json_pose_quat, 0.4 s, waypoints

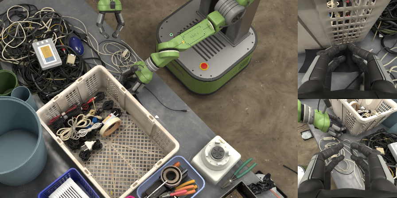R 576 -57 142, 49 60 -63, 84 -50 18, 16, tips 18 -16 146, 18 16 147, -18 16 147, -18 -17 147. L 664 116 28, 81 -19 -55, -22 -97 0, 3, tips 18 9 147, 18 -10 147, -18 -11 147, -18 18 147. Camera 1145 805 1795, -28 -30 -91, -75 66 1
{"right": {"position": [0.576, -0.057, 0.142], "rotation": [0.136, -0.765, -0.479, -0.408], "gripper": 0.016, "thumb": [0.018, -0.016, 0.146], "index": [0.018, 0.016, 0.147], "middle": [-0.018, 0.016, 0.147], "ring": [-0.018, -0.017, 0.147]}, "left": {"position": [0.664, 0.116, 0.028], "rotation": [0.053, 0.875, -0.099, 0.470], "gripper": 0.003, "thumb": [0.018, 0.009, 0.147], "index": [0.018, -0.010, 0.147], "middle": [-0.018, -0.011, 0.147], "ring": [-0.018, 0.018, 0.147]}}

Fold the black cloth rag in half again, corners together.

{"right": {"position": [0.578, -0.057, 0.143], "rotation": [0.136, -0.767, -0.478, -0.407], "thumb": [0.018, -0.016, 0.147], "ring": [-0.018, -0.016, 0.147]}, "left": {"position": [0.664, 0.117, 0.024], "rotation": [0.050, 0.879, -0.095, 0.465], "gripper": 0.000, "thumb": [0.018, 0.001, 0.147], "index": [0.018, -0.003, 0.147], "middle": [-0.018, -0.003, 0.147], "ring": [-0.018, 0.009, 0.147]}}
